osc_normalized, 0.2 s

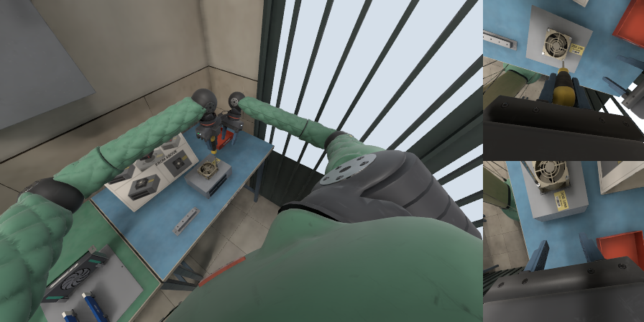R 684 -402 164, -12 41 -91, 96 28 0, 60. L 610 -271 263, 0 0 -100, 38 -93 0, 29. Base. Head -38 50. Camera 125 -55 774, 50 -39 -77, -62 -79 0

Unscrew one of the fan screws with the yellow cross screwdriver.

[0.000, 0.000, 0.000, 0.000, 0.000, 0.000, -0.09, 0.005, 0.002, -0.002, -0.010, 0.004, -0.545, 1.00, 0.000, 0.000, 0.000, 0.000, 0.000]
